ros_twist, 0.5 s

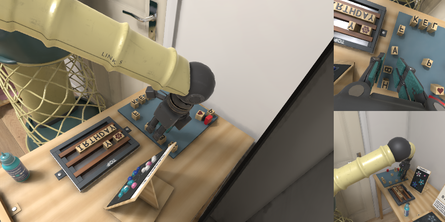R 787 -57 66, -34 3 -94, 9 100 0, 33. Camera 1003 -378 536, -37 60 -71, 79 61 10

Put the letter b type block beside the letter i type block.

twist: {linear: {x: 0.004, y: 0.010, z: -0.001}, angular: {x: 0.00, y: 0.01, z: 0.04}}
gripper: {position: 0.033}
